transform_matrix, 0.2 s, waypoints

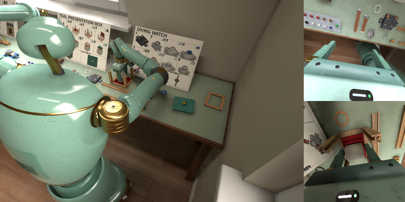R 539 -10 46, 0 0 -100, -100 -2 0, 62. L 377 348 209, 0 0 -100, 0 -100 0, 110. Base. Camera -121 -505 749, 60 26 -76, 42 -91 2
right matrix: 0.019 -1.000 -0.003 0.539 -1.000 -0.019 0.001 -0.010 -0.001 0.003 -1.000 0.046; gripper: 0.062
left matrix: 1.000 0.001 0.001 0.377 0.001 -1.000 0.000 0.348 0.001 0.000 -1.000 0.209; gripper: 0.110
base: 0.000 0.000 0.000

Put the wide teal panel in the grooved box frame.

right matrix: 0.019 -1.000 -0.003 0.540 -1.000 -0.019 0.000 -0.010 0.000 0.003 -1.000 0.068
